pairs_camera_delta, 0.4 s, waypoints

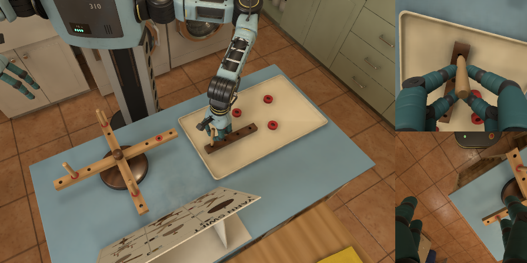R -530 -120 773, -1 55 84, 100 5 -3, 112, tips 19 -66 131, 19 66 131, -19 66 131, -19 -66 131. L 66 5 955, -1 55 83, -67 -62 41, 7, tips 19 12 129, 19 -11 130, -19 -6 131, -19 4 131. Base. Camera 1689, 1 -55 -83

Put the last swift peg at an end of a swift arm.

R: position x=+0 y=+0 z=+0 rotation rx=-0.1 ry=+0.1 rz=+0.0 | L: position x=-7 y=-43 z=-62 rotation rx=+0.9 ry=-0.1 rz=+0.1 grip=-7 thumb thumb_x=+0 thumb_y=-19 thumb_z=-9 index index_x=+0 index_y=+30 index_z=-19 middle middle_x=+0 middle_y=+31 middle_z=-23 ring ring_x=+0 ring_y=-31 ring_z=-23 | base forward=+0 left=+0 turn_left=+0.0
